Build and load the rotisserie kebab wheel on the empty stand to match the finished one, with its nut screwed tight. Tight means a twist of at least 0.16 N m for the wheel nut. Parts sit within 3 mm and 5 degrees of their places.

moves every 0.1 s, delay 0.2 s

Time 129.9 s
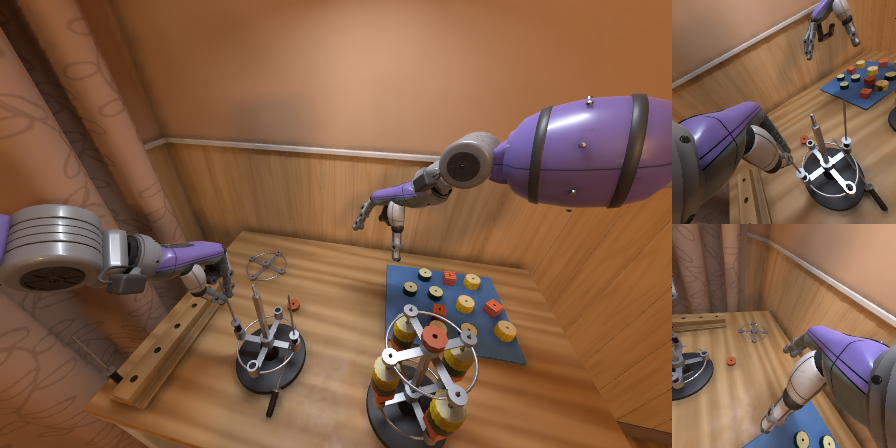C535 R521578347478597486448500585096t515488623i524604625m506606625r490540566e597515283 L452588320519598500462507408000t515461624i517447626m507456566r490458558e381516251

L500503500
hold
hold
hold
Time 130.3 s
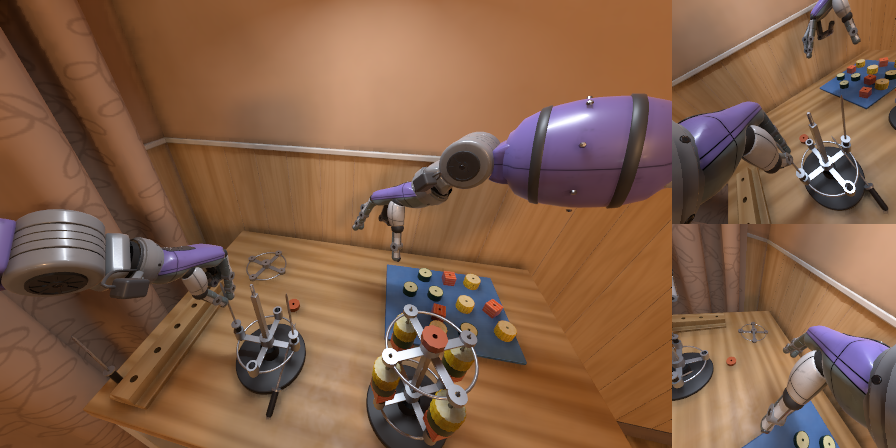C535 R521578347478597486448500585096t515488623i524604625m506606625r490540566e597515283 L452589320519598500462507408000t515461624i517447626m507456566r490458558e381517252

Lt501497499i500503499
Lt500499500i500501500
Lt500501500i500499500
Lt500502500i500499500
Lt500502500i500498500
Lt500503500i500497500
Lt500508500i499491499m500500502r500501503
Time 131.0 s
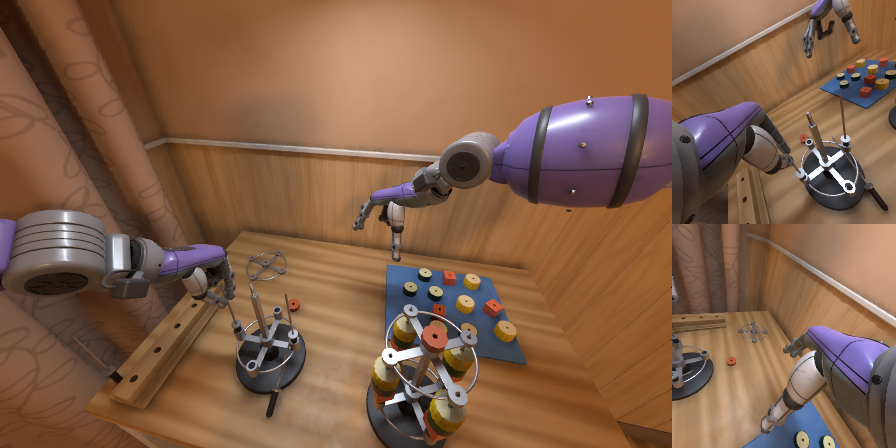C535 R521578347478597486448500585096t515488623i524604625m506606625r490540566e597515283 L452589320519598500462507408000t514463624i516445626m507456566r490458558e381517252

Lt501506500m500502504r500501505
Li499493500m500502504r500501505
Lm500501504r500501504
Lt500501500
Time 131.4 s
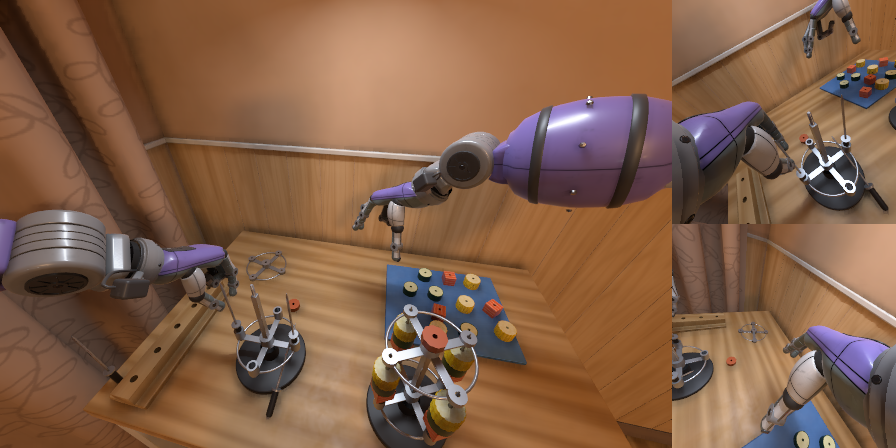C535 R521578347478597486448500585096t515488623i524604625m506606625r490540566e597515283 L452589320519598500462507408007t515470624i516437625m507458570r490459563e381517252

Lr500500502
Lm499499502r500500501
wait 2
L500497500m500499501
L500493501
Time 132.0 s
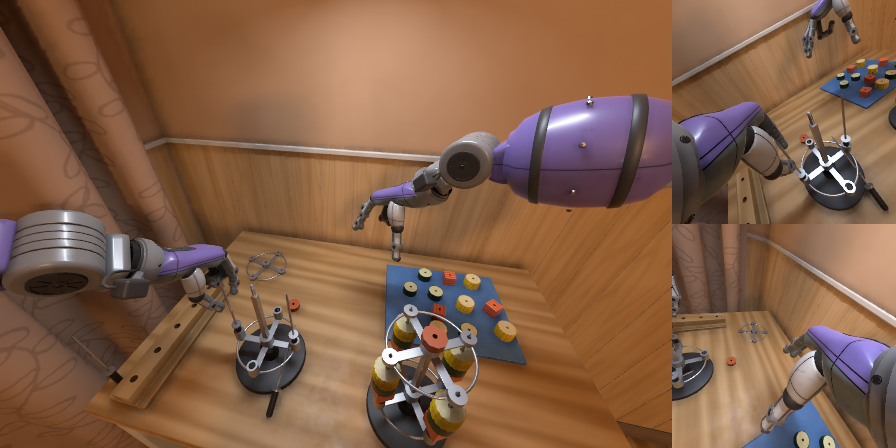C535 R521578347478597486448500585096t515488623i524604625m506606625r490540566e597515283 L452589320519598500462507408009t515470624i515435625m506457573r490460566e381517252

L500488500
L500484500
L501479499
L501476499500501500500
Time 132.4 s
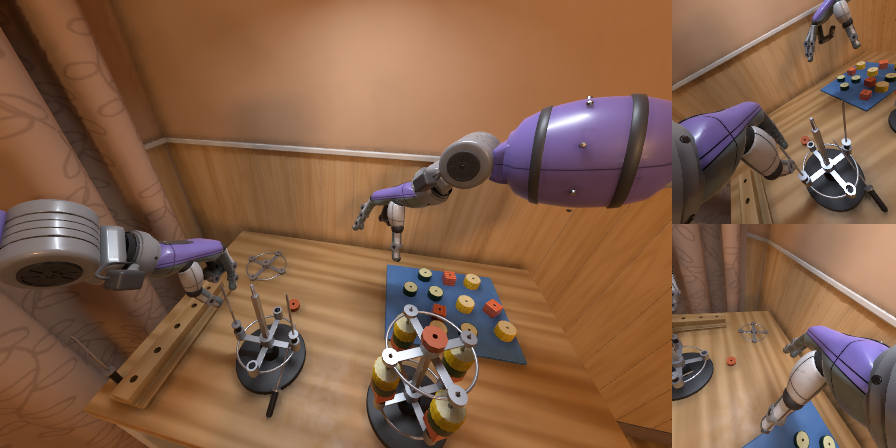C535 R521578347478597486448500585096t515488623i524604625m506606625r490540566e597515283 L452584320519598500463507408009t515471624i515435625m506456574r490460566e381515250

L500473498500504501500
L501474496501506501500
L502482493502509502500
L502493490502512503500
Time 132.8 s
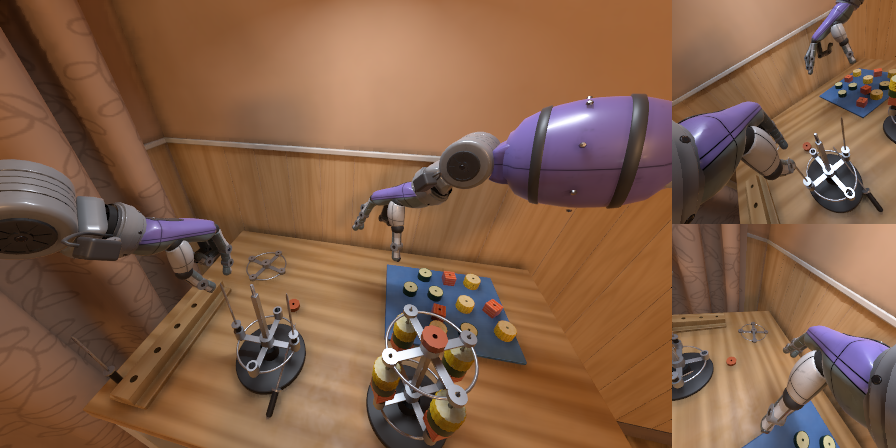C535 R521578347478597486448500585096t515488623i524604625m506606625r490540566e597515283 L453573319518598500458508410010t515471624i515435625m506456574r490460566e381512246

L502498489502513504500
L502500489502513504500
L502501489502513503500
L502501489502513503500
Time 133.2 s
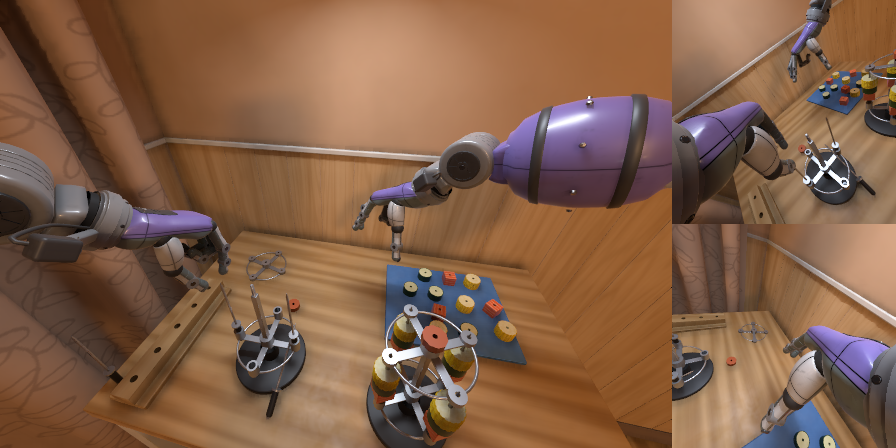C535 R521578347478597486448500585096t515488623i524604625m506606625r490540566e597515283 L453571314513599500441508420010t515471624i515435625m506456574r490460566e379514244

L502502489502513503500
L502502489502513504500
L502502489502513504500
L502502489502513503500
